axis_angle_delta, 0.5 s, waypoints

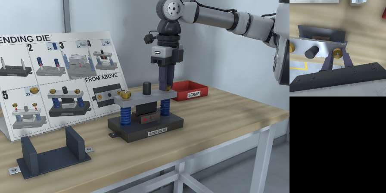R 613 36 845, 0 0 -100, 35 -94 0, 28. Base. Camera 1 538 1061, 78 -54 -31, -56 -83 2

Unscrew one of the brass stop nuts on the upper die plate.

position: 0.0 0.0 0.1; rotation: 0.00 0.00 1.00 34.3; gripper: 4.3
base: 0.0 0.0 0.0
